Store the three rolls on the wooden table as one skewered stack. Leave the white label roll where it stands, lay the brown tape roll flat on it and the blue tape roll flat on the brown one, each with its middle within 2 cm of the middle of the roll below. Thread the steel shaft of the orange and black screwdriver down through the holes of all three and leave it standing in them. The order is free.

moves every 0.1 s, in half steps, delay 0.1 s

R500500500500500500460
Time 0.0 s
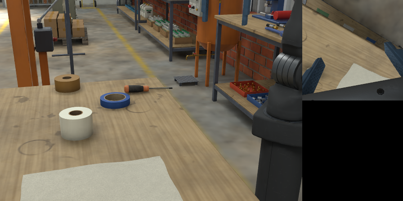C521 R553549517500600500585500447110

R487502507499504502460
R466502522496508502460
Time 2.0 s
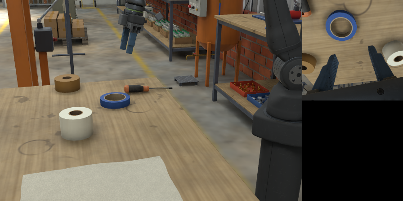C521 R475583568477597491536500407056

R420540552497520510500
R417542552497520510500
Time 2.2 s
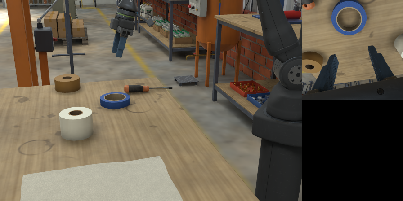C521 R466587573473596492529500404056

R417542555498520509500
R419544554498520509500
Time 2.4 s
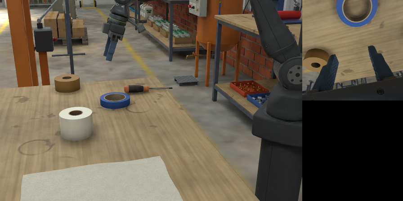C521 R457592579469595493522500402056

R417544555500518510500
R419544554500518510500
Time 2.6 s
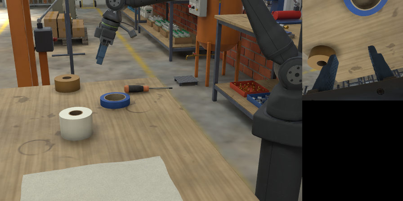C521 R448597586466594495514500401056

R420544552500520510500
R419544554500520510500
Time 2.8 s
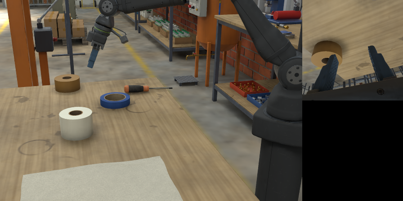C521 R439602591463593497508500400056

R416546554501520508500
R419546554501520508500
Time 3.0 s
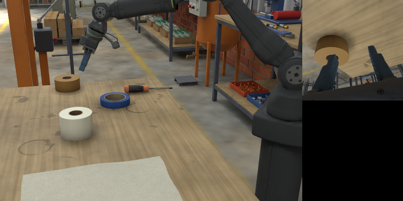C521 R430607597460592500500500400056

R429544544500514507500
R444536533
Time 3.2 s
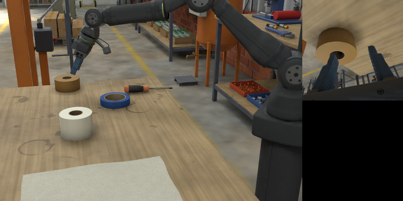C521 R422612603458591503493500400056

R465524519
R485510506
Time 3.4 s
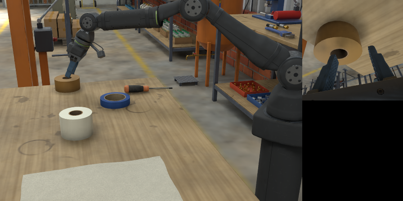C521 R416615606457590503492499400056

hold
hold
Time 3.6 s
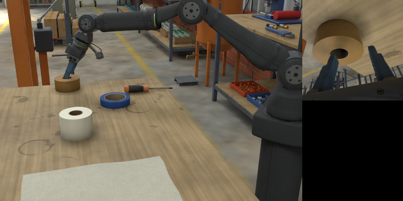C521 R415616607457590503492500400056

R500502500
R494510498
R488518496
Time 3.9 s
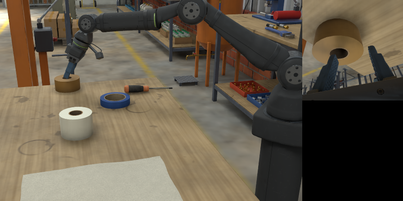C521 R415616607457590503492500400056

R482534497
R480544500500500500494
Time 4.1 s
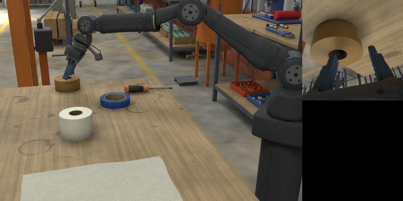C521 R414618606457590503492500400056

R482536501
R489518501
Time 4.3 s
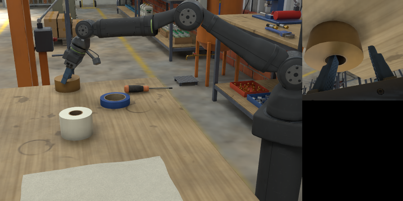C521 R412623606457590503492500400056

R497508500502500501504
R500502500
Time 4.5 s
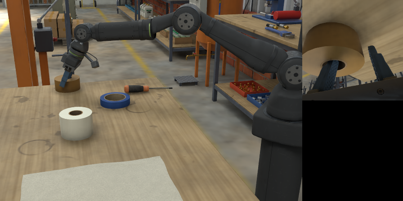C521 R411625606457590503492500400056

hold
R500500500500500500460
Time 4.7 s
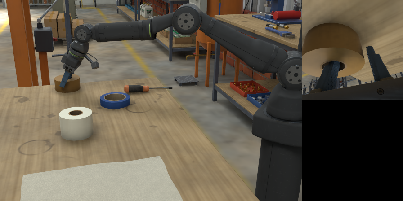C521 R411626606456590504492500400050

R500500500500500500460
R500500500498500499490
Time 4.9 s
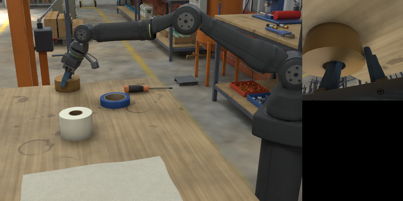C521 R411625606456590504492500400040

R500500500500500500490
R500500500500500500490
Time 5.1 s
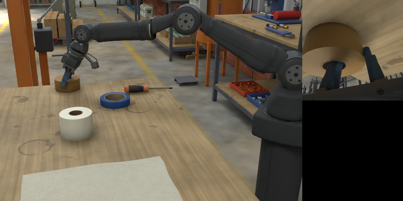C521 R411625606457590504492500400039

hold
hold
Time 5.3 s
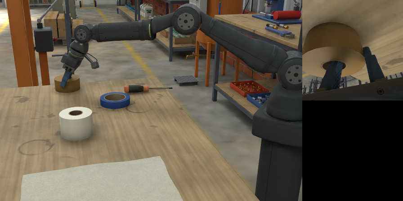C521 R411625606457590504492500400039

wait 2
R502484484500506500500
R507468465500510500500
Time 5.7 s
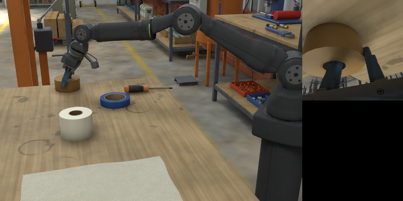C521 R411625606457590504492500400039

R513458440500514500500
R518464423500518500500
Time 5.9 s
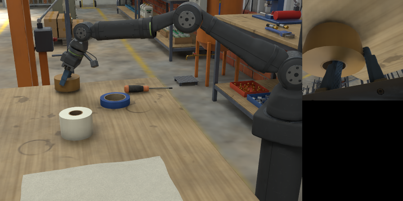C521 R411622602457590505488500401039

R521464410500518500500
R522468406500518500500
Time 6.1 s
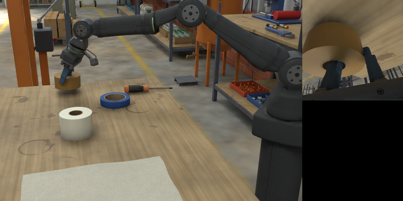C521 R413618594457590508481500402039

R522474409501520498500
R522476406501520498500
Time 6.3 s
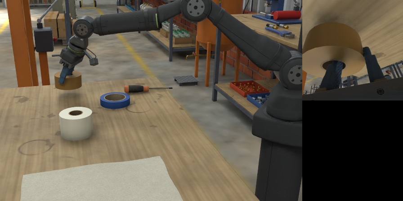C521 R416615584458590511474500403039

R522478406500518500500
R522480406500518500500
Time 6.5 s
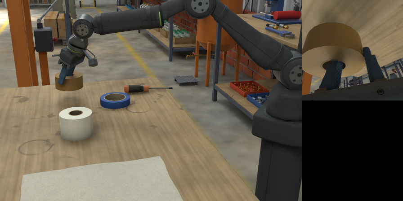C521 R418612574459590515467500406039

R521478403500520500500
R523482404500520500500
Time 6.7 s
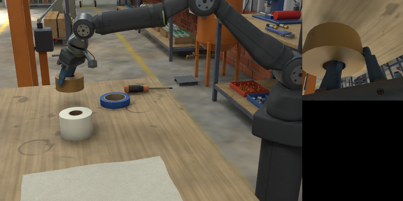C521 R421610563460590517460500408039

R521482407500518500500
R521482403500518500500
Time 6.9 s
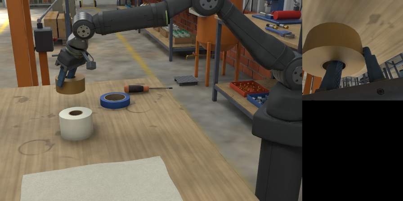C521 R423608553461590520453500412039

R522486406501518498500
R522486406500518500500
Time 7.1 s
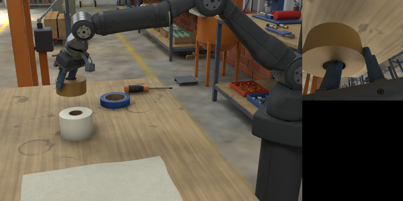C521 R426606542463590523447500415039

R523488404498518499500
R523488404500520500500
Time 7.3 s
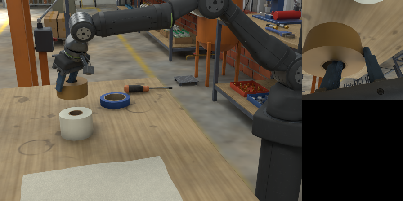C521 R428604532465590526441500419039

R521494403500520500500
R521494407500518500500
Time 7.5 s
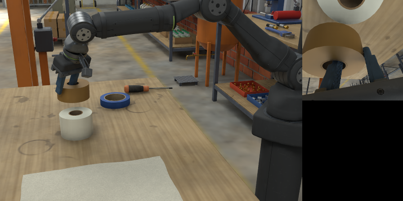C521 R431603521467590528435500424039

R517502425501510498500
R514508443500504500500
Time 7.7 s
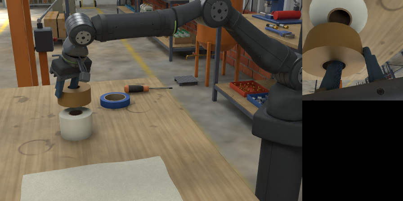C521 R433602511469590530430500429039

R505506474500502500500
R502500491
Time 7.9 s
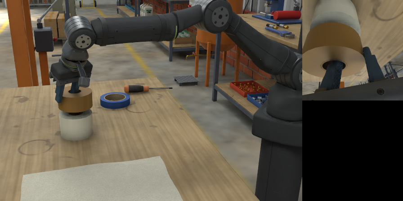C521 R435603504469590531428500430039

hold
hold
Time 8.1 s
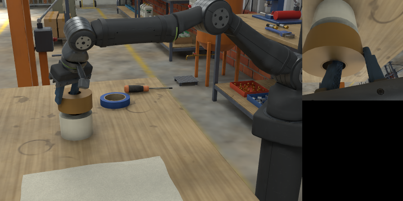C521 R435603503470590531428500430039

hold
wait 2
R500500503
